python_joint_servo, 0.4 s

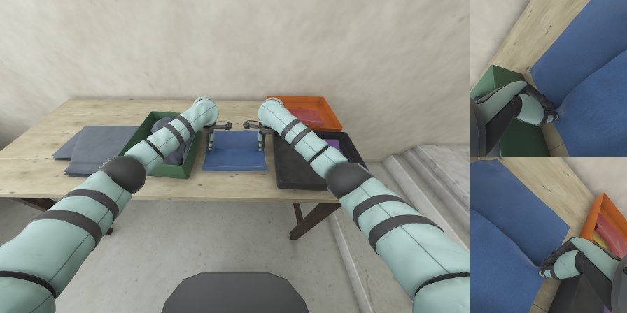R joints 70 22 -37 60 74 -108 79, 625 -107 828, -38 6 -93, 91 -14 -38, 0, tips 12 32 106, 18 40 105, 3 38 106. L joints 74 22 -43 57 76 -110 81, 626 105 830, -38 4 -92, -92 -16 37, 0, tips 13 -33 105, 17 -41 105, 4 -41 105. Torso joints 202. Base. Head 0 40. Camera 168 0 1321, 64 0 -77, 0 -100 0
right.servo_j([1.220, 0.385, -0.642, 1.046, 1.300, -1.892, 1.387])
right.gripper.move(0.000)
right.move_thumb(0.012, 0.032, 0.106)
right.move_index(0.018, 0.040, 0.105)
right.move_middle(0.003, 0.038, 0.106)
left.servo_j([1.288, 0.378, -0.757, 0.995, 1.329, -1.912, 1.411])
left.gripper.move(0.000)
left.move_thumb(0.013, -0.033, 0.105)
left.move_index(0.017, -0.041, 0.105)
left.move_middle(0.004, -0.041, 0.105)
torso.move(0.202)
base.move(0.000, 0.000, 0.000)
head.move(0.000, 0.699)

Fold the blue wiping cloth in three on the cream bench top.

right.servo_j([1.240, 0.375, -0.642, 0.989, 1.277, -1.851, 1.351])
right.move_thumb(0.014, 0.049, 0.100)
right.move_index(0.017, 0.031, 0.101)
right.move_middle(0.004, 0.035, 0.104)
left.servo_j([1.308, 0.360, -0.759, 0.919, 1.304, -1.860, 1.353])
left.move_thumb(0.014, -0.044, 0.101)
left.move_index(0.017, -0.034, 0.103)
left.move_middle(0.004, -0.038, 0.103)
